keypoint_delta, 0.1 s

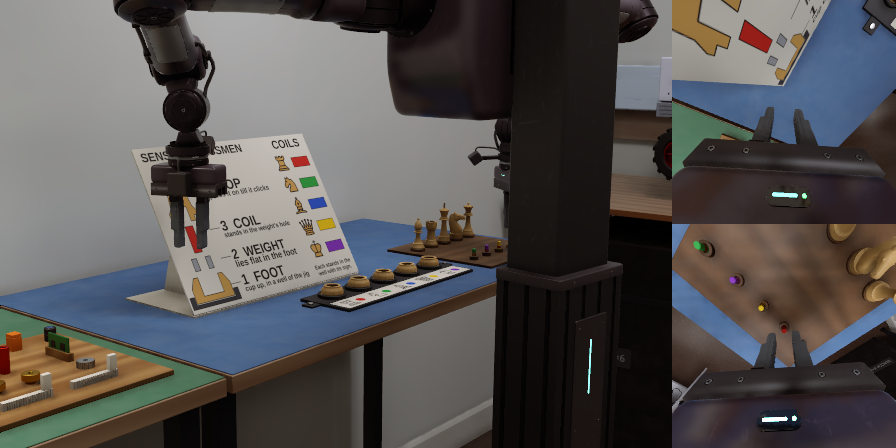R 382 375 2072, 0 100 0, -22 0 98, 22. L -231 302 1520, 0 100 0, 96 0 -29, 28. Base. Camera 429, 0 18 98, 100 0 0

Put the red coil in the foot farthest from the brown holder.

R500504500500500501500499501 L500500500500500500500500500 B500500500
